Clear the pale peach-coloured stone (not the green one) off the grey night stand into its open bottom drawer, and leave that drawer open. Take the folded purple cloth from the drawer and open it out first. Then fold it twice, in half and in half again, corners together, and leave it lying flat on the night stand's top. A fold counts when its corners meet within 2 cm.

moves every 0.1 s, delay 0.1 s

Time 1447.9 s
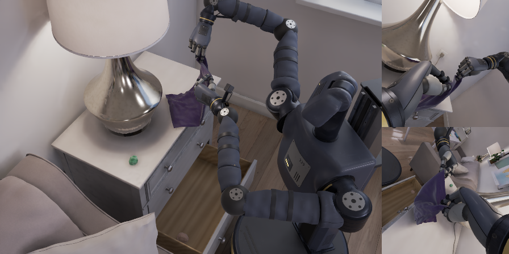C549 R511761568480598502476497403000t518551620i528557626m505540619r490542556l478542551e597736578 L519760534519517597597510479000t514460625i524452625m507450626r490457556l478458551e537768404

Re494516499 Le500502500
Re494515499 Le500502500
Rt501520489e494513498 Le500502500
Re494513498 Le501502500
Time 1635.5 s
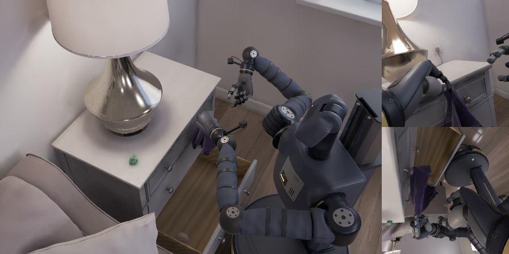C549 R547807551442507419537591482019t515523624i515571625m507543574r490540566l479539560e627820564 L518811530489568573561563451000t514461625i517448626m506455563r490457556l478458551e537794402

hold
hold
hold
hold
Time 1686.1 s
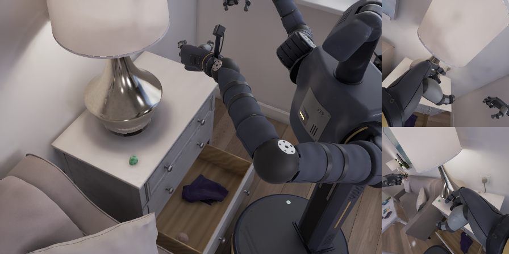C549 R544708574495550413400501506037t515511624i515582625m507543574r490540566l479539560e610738571 L507689494517533593599490486041t515492625i516414626m506456575r490460566l479461559e546670369

R496497491498499494500e505490503 L501499499
R495496490497499493500e506489503
R494496488496498492500e505486504
R493496485495498490500e505484505
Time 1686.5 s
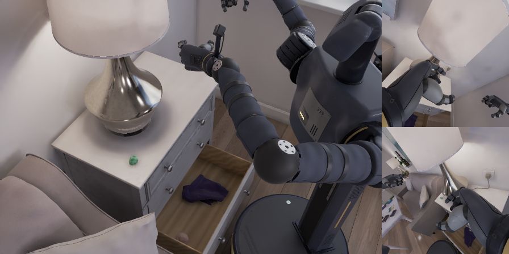C549 R543707571500547412401510505037t515511624i515582625m507543574r490540566l479539560e612734573 L507688494517533593599490486041t515492625i516414626m506456575r490460566l479461559e546670369

R491497483494498488500e506482505
R491498481493498487500e506480505
R491498479493499485500e505477505
R490500478492499483500e504476505
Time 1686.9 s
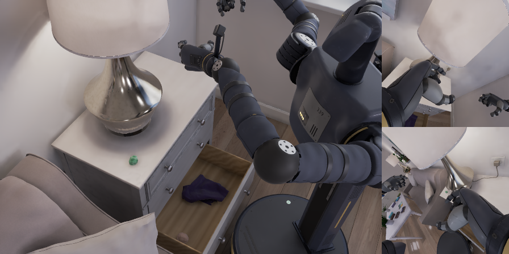C549 R539705563511537408404527499037t515511624i515582625m507543574r490540566l479539560e615726575 L507688494517533593599490486041t515492625i516414626m506456575r490460566l479461559e546670369

R489502477491499481500e502474505 L500500500
R489504476490500479500e503472504
R489506474490501477500e501470504
R489508474489502475500e497472504
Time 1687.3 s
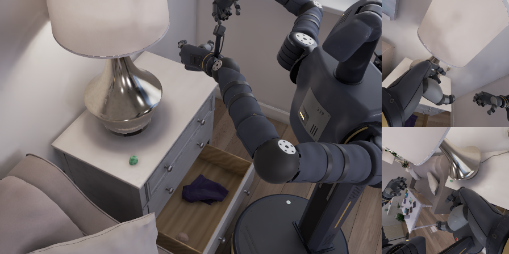C549 R535705553521520404416553493037t515511624i515582625m507543574r490540566l479539560e616714577 L507688494517533593599490486041t515492625i516414626m506456575r490460566l479461559e546670369

R490510473488503474500e495470504
R490514474488504471500e495467502
R491517474488505469500e492470502
R492519475488506467500e490469501
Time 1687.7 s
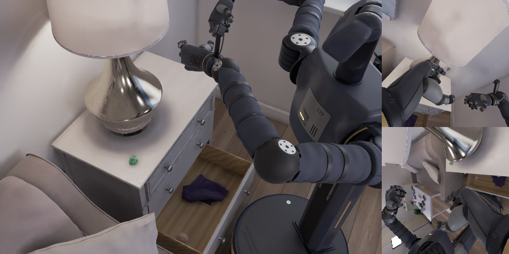C549 R530709541520493402444581483037t515511624i515582625m507543574r490540566l479539560e614700578 L507689494517533593599490486041t515492625i516414626m506456575r490460566l479461559e546670369

R493523477488508465500e486470501
R494526478489510463500e484472500
R496528479489511462500e482472499
R498531482490512460500e480475499
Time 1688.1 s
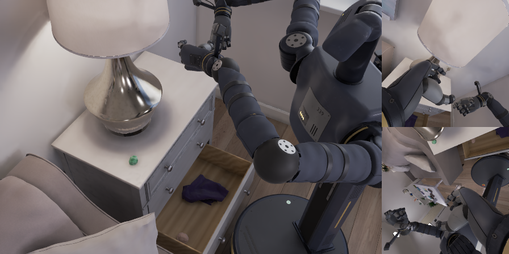C549 R526718530497469405489595470037t515511624i515582625m507543574r490540566l479539560e608687579 L507688494517533593599490486041t515492625i516414626m506456575r490460566l479461559e546670369

R500533484490513459500e477476498
R502535487490515458500e476478497
R503537490490517456500e475481497
R505538493491519455500e475485497
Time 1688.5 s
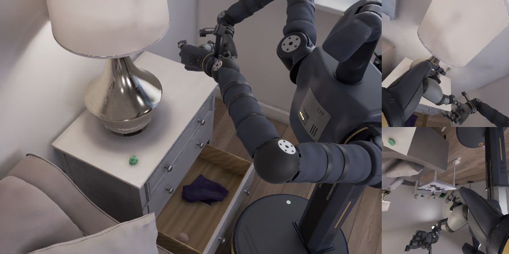C549 R524733524457468415538579451038t515511624i515582625m507543574r490540566l479539560e598677578 L507689494517533593599490486041t515492625i516414626m506456575r490460566l479461559e546670369

R508541496491521454500e475488497
R510542499491523454500e474491497
R513542503491525453500e474493497
R516543507491527452500e474496497
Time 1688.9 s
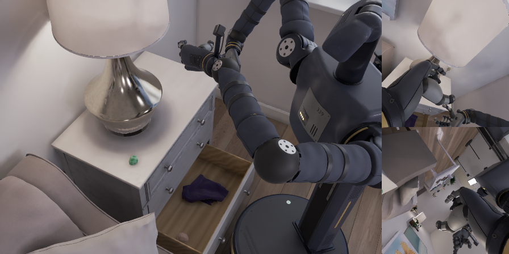C549 R525752523421501439558533426038t515511624i515582625m507543574r490540566l479539560e587672577 L507688494517533593599490486041t515492625i516414626m506456575r490460566l479461559e546670369

R517543511491529453500e475499497
R518540513492530456500e479501498
R518536515492530460500e480503498
R517532516493530465500e483504499
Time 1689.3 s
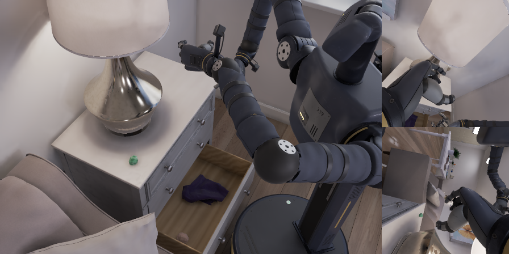C549 R533773528421554471526487404038t515511624i515582625m507543574r490540566l479539560e576671576 L507688494517533593599490486041t515492625i516414626m506456575r490460566l479461559e546670369

R517528516494529469500e487505499
R517525515494528472500e488505499
R517523514494526475500e490506500
R517520513495525477500e492505500
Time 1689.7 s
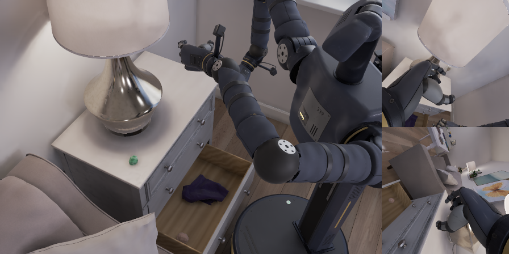C549 R542788536449586493472476407038t515511624i515582625m507543574r490540566l479539560e569674576 L507689494517533593599490486041t515492625i516414626m506456575r490460566l479461559e546670369

R517517512497523480500e493504500
R517514511497521483500e494504500
R516512510497519485500e495504500
R514511508498517487500e495504500
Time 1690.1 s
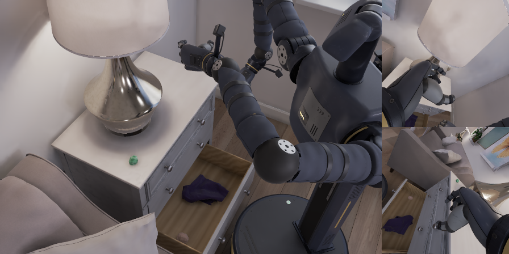C549 R550796542477597500435485425038t515511624i515582625m507543574r490540566l479539560e566676576 L507688494517533593599490486041t515492625i516414626m506456575r490460566l479461559e546670369

R513509507499514489500e496503500
R511507506499512491500e497502500
R509505504499509493500e498502500
R507503502499506495500e499500500
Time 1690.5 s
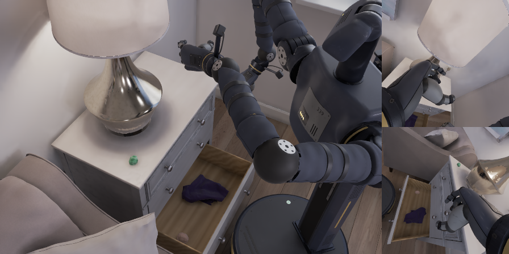C549 R557801545495600500418496443038t515511624i515582625m507543574r490540566l479539560e564678576 L507688494517533593599490486041t515492625i516414626m506456575r490460566l479461559e546670369

R504502502500504497500e499500500
hold
hold
R500500500500500500500
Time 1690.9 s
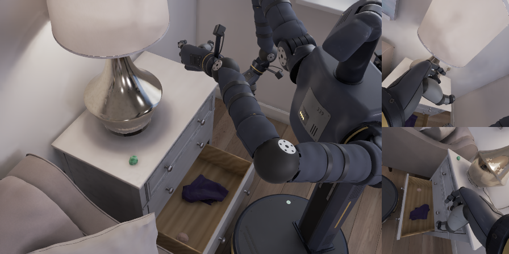C549 R559802546500600500414500448038t515511624i515582625m507543574r490540566l479539560e564678576 L507688494517533593599490486041t515492625i516414626m506456575r490460566l479461559e546670369

Rt500499501i501502501m500500502
Rt500493501i502509501m499502515
Rt500485500i505513501m498518537
Rt500481499i506518499m499549546
Rt500484498i506512499m501557532
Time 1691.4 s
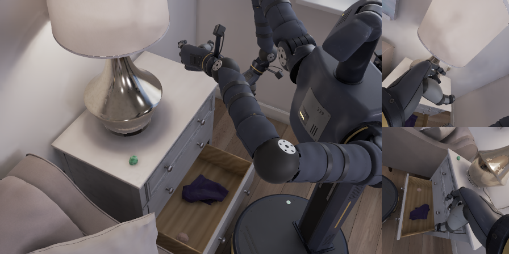C549 R559802546500600500414500448058t515500625i519594626m505552604r490540566l479539560e564678576 L507688494517533593599490486041t515492625i516414626m506456575r490460566l479461559e546670369

Ri504508498m502539511
Rm501520500
Rm500508500
hold
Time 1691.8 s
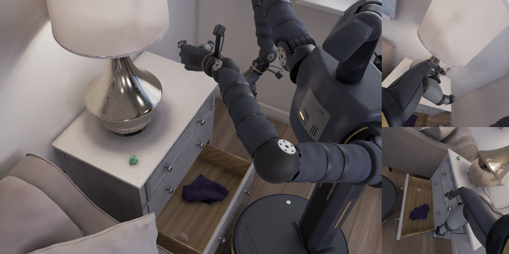C549 R559802546500600500414500448096t515488623i523603625m506604625r490540566l479539560e564678576 L507688494517533593599490486041t515492625i516414626m506456575r490460566l479461559e546670369

Lt500501500i500499500m500500501
Lt500506500i502493500m499498515
Lt500514500i505486500m499485536
Lt500517499i506484499m499454546
Lt501514498i506491499m501442532
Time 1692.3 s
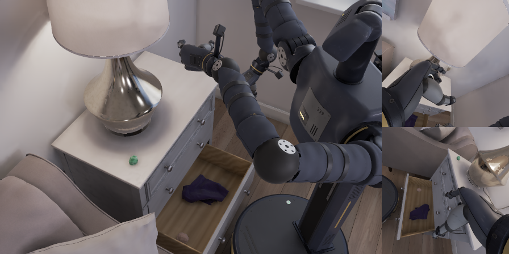C549 R559802546500600500414500448096t515487623i523603625m506606625r490540566l479539560e564678576 L507688494517533593599490486053t515498625i518406626m505454593r490460566l479461559e546670369

Li504494499m501459512
Lt500503499m501478501
hold
hold
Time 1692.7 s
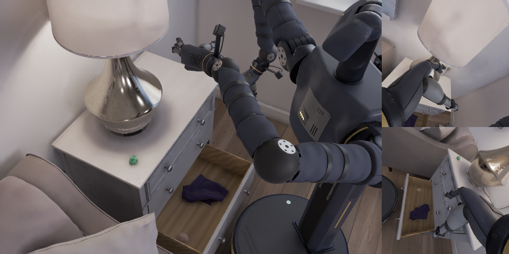C549 R559802546500600500414500448096t515487623i523603625m506606625r490540566l479539560e564678576 L507688494517533593599490486096t515512623i524394624m506398625r490460566l479461559e546670369

R495509499500499500500t500505501i500499500m500498500
R489520499500498500500t500515501i500491500m500490500
R483530500500497500500t500516501i500490500m500488500
R478537501500497500500t500513500m500488500
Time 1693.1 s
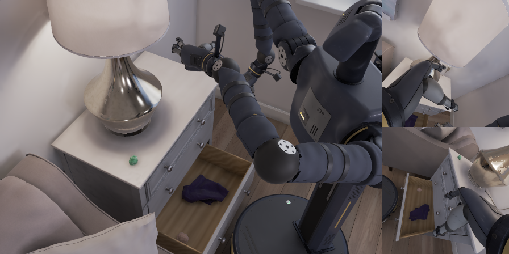C549 R557806546500600500415500447092t515494624i523599626m506603625r490540566l479539560e564682577 L507688493517533593599490486096t515512623i524394624m506394625r490460566l479461559e546670369

R476542500500497500500t500506500i501491499m500488500
R477543499501496500500t500507500i500491500m500489500
R479544499501495500500t500510500i500498500m500498500r500500499
R482545499500495500500t500503500i500498500m500498500r500500499
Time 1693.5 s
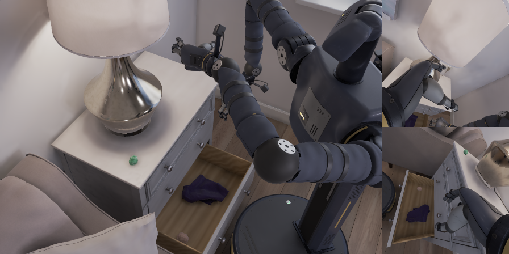C549 R547824546500600500418500443064t515507624i524586625m506587625r490540566l479539560e564699580 L507688494517533593599490486096t515512623i524394624m506394625r490460566l479461559e546670369

R486544499500495500500t500505500i500496500m500496500
R490540500500495500500t501512499i500491500m500491499r500500497l500500498
R493530500501496501500t500498500i500499500m500498500r500500501l500499500
R495519499501498501500r500500501
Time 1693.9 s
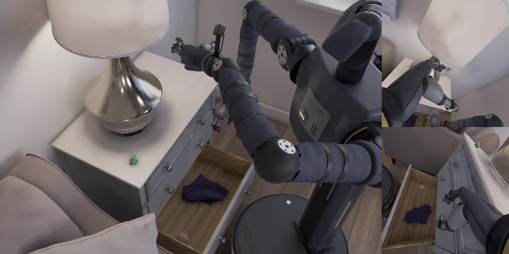C549 R540844546501600499423500436050t515516624i524581626m506581625r490540565l479540559e564718578 L507688494517533593599490486096t515512623i524394624m506394625r490460566l479461559e546670369

R498509499l500500501
R500503500
hold
hold
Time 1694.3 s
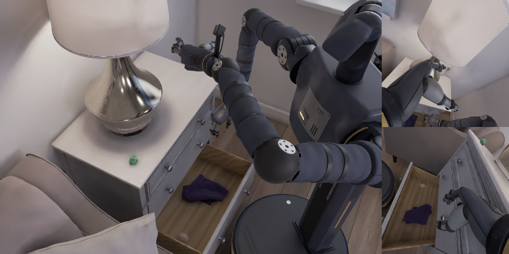C549 R539849546500600500424500435057t515511624i524583625m506582625r490540566l478539559e564724577 L507688494517533593599490486096t515512623i524394624m506394625r490460566l479461559e546670369

hold
R500501500 L500502500
R500505500e499505500 L500505499e500506500
R500509500e499509500 L500509499e500510500
R500512500e499512500 L500512500e500513500
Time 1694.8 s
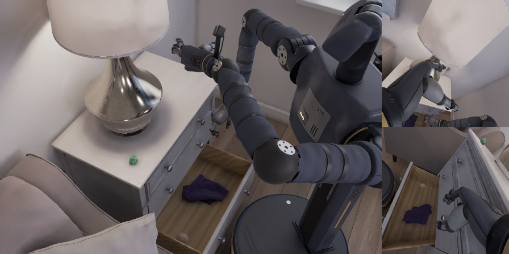C549 R539850546500600500424500435057t515511624i524583625m506582625r490540566l478539559e563725576 L507690494517533593599490486096t515512623i524394624m506394625r490460566l479461559e546671369

R500516500e500516500 L500516500e500516500
R500520500e500520500 L501520500e500520500
R500522500e500522500 L500523500e499523500
R499525500e500525499 L500525500e498526500
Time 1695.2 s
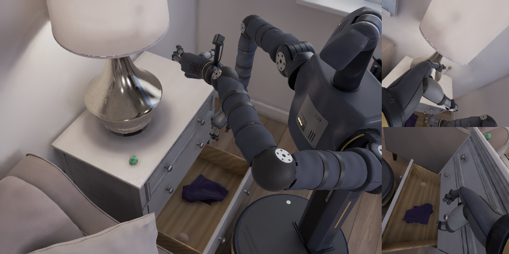C549 R539858546500600500424500435057t515511624i524583625m506582625r490540566l478539559e563732576 L507697494517533593599490486096t515512623i524394624m506394625r490460566l479461559e546679369

R500524500e500524499 L500524500e499524500
R500522499e500522500 L500522500e500522500
R500520499e500520500 L500520499e500521500
R501520500e500520500 L501520499e500520500
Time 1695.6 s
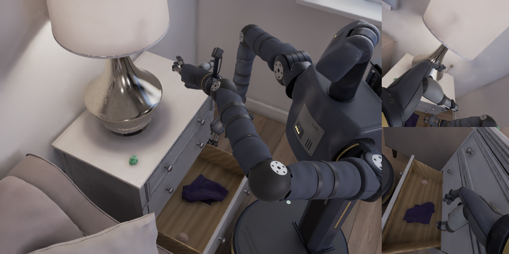C549 R539868546500600500424500435057t515511624i524583625m506582625r490540566l478539559e563743576 L507708494517533593599490486096t515512623i524394624m506394625r490460566l479461559e546690369

R500520500e500520500 L500520500e500520500
R500519500e500519500 L500519500e500519501
R500518500e500518500 L500518500e500518500
R500518500e500518500 L500518500e500518500
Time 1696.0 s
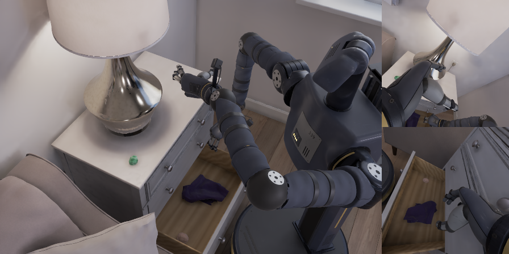C549 R539877546500600500424500435057t515511624i524583625m506582625r490540566l478539559e563752576 L507717494517533593599490486096t515512623i524394624m506394625r490460566l479461559e546699369

R500518500e500519500 L500518499e500519500
R500518500e500519500 L500518499e500519500
R500518500e500519500 L500519500e500518500
R501519500e500519500 L501519500e500519500
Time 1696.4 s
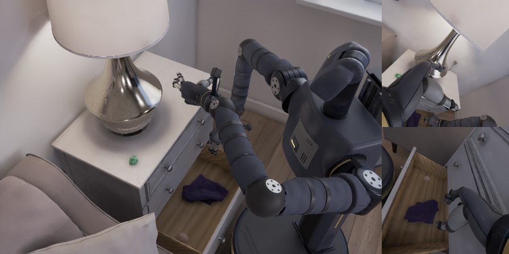C549 R539885546500600500424500435057t515511624i524583625m506582625r490540566l478539559e563760576 L507725493517533593599490486096t515512623i524394624m506394625r490460566l479461559e546707369

R501519500e500519500 L501519500e500519500
R500519499e500519500 L500519500e500519500
R500519499e500519500 L500518500e500518500
R500518500e500519500 L500518500e500518500
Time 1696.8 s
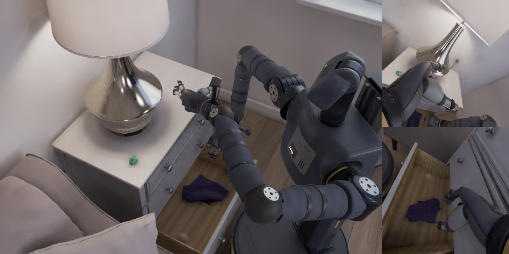C549 R539894546500600500424500435057t515511624i524583625m506582625r490540566l478539559e563768576 L507733494517533593599490486096t515512623i524394624m506394625r490460566l479461559e545715369

R500518501e500518500 L500518500e500518500
R500518500e500518500 L500519500e500519500
R500518499e500518500 L500518499e500519500
R500518500e500518500 L500518499e501518500
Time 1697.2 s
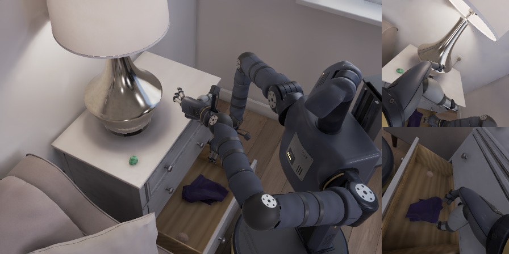C549 R539902546500600500424500435057t515511624i524583625m506582625r490540566l478539559e563777576 L507742494517533593599490486096t515512623i524394624m506394625r490460566l479461559e545724369

R500519501e500519500 L501519500e501519500
R500519500e500520500 L501520500e500520500
R500519500e500519500 L500519500e500519500
R500519500e500519500 L500518500e500519500
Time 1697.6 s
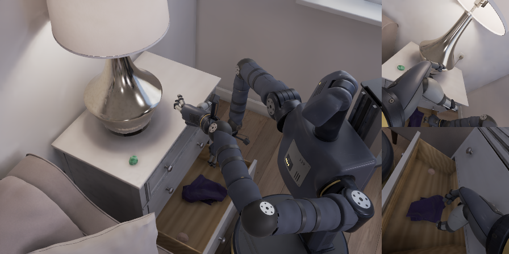C549 R539911546500600500424500435057t515511624i524583625m506582625r490540566l478539559e563785576 L507750494517533593599490486096t515512623i524394624m506394625r490460566l479461559e546732369

R500520500e500520500 L500519500e500520500
R500519500e500520500 L500520500e500520500
R500519500e500520500 L500520500e500519500
R500519500e500519500 L500519500e500519500
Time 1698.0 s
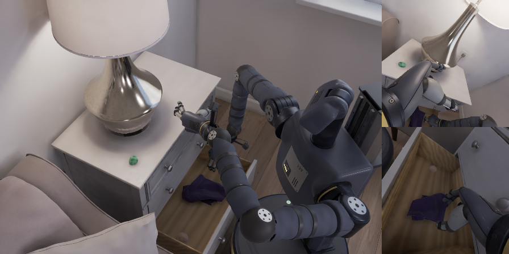C549 R539919546500600500424500435057t515511624i524583625m506582625r490540566l478539559e563794576 L507759494517533593599490486096t515512623i524394624m506394625r490460566l479461559e545741369

R500519499e500519500 L500518500e500519500
R500518500e500518501 L500518499e501518500
R500515500e500515502 L501515499e502515500
R500511500e500512502 L501512500e502512501
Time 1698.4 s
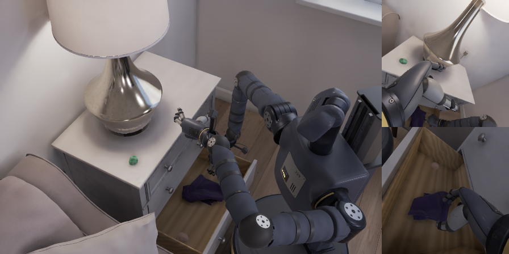C549 R539928546500600500424500435057t515511624i524583625m506582625r490540566l478539559e563802576 L507767494517533593599490486096t515512623i524394624m506394625r490460566l479461559e546749369

R500508500 L500508500e501508501
hold
hold
R500501500
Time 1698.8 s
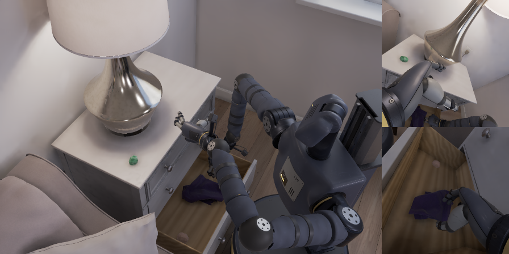C549 R539931546500600500424500435057t515511624i524583625m506582625r490540566l478539559e563806577 L507771494517533593599490486096t515512623i524394624m506394625r490460566l479461559e546753369

hold
L500501500
hold
R498504501499501501500
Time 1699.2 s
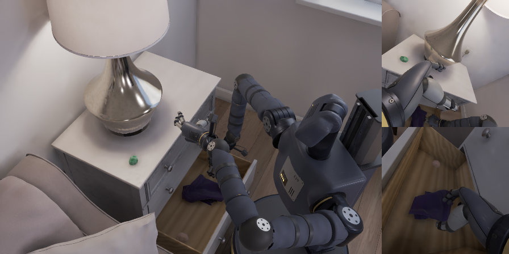C549 R539932546500600500424500435057t515511624i524583625m506582625r490540566l478539559e563806577 L507771494517533593599490486096t515512623i524394624m506394625r490460566l479461559e546753369

R494511504498504503500
R492518506497507504500
R490521506496508505500
R489522507497509505500
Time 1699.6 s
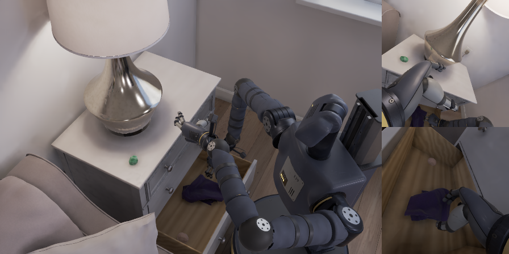C549 R536937547495600497420494441057t515511624i524583625m506582625r490540566l478539559e564811575 L507771494517533593599490486096t515512623i524394624m506394625r490460566l479461559e546753369

R489523508497509505500
R489523507497508505500
R488522506498506504500
R488520505499504503500
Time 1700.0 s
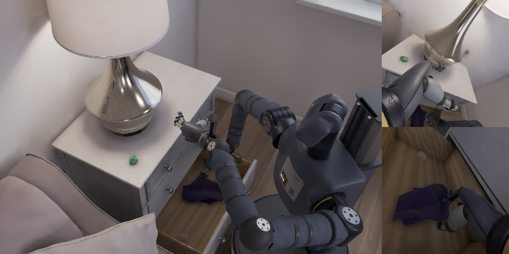C549 R531947550487599492414485452057t515511624i524583625m506582625r490540566l478539559e565824570 L507771494517533593599490486096t515512623i524394624m506394625r490460566l479461559e546753369

R489518505499503502500
R490515504
R491512503
R494509502
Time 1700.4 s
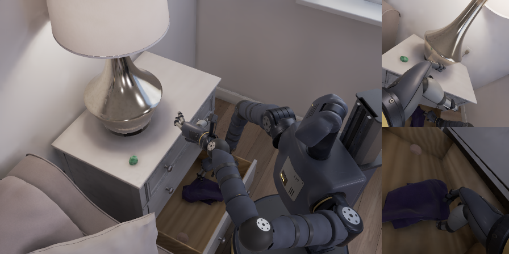C549 R526955552485598491413482455057t515511624i524583625m506582625r490540566l478539559e565834563 L507771494517533593599490486096t515512623i524394624m506394625r490460566l479461559e546753369

hold
hold
hold
hold
R499503500
